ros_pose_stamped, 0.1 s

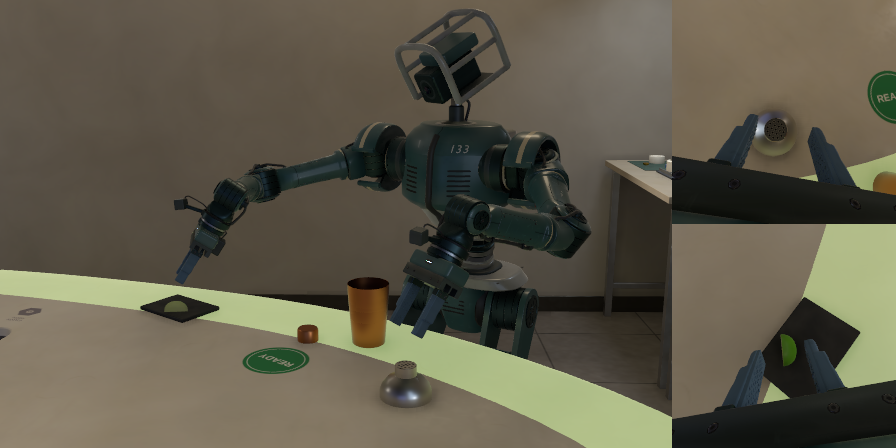R 635 -349 1012, 40 -39 -83, -70 -71 0, 46. L 695 281 1048, 50 -24 -83, -43 -90 0, 58. Base. Camera 1757 948 1516, -77 -59 -23, -61 80 -2
right_pose: {position: {x: 0.6347, y: -0.3488, z: 1.0122}, orientation: {x: 0.886, y: -0.362, z: 0.269, w: 0.109}}
right_gripper: {position: 0.0461}
left_pose: {position: {x: 0.6949, y: 0.2814, z: 1.0482}, orientation: {x: 0.933, y: -0.210, z: 0.285, w: 0.065}}
left_gripper: {position: 0.0578}
base: {forward: 0.0000, left: 0.0000, turn_left: 0.000}

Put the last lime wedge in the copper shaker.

right_pose: {position: {x: 0.6372, y: -0.3611, z: 1.0091}, orientation: {x: 0.878, y: -0.377, z: 0.273, w: 0.113}}
left_pose: {position: {x: 0.6948, y: 0.2816, z: 1.0482}, orientation: {x: 0.933, y: -0.210, z: 0.285, w: 0.065}}
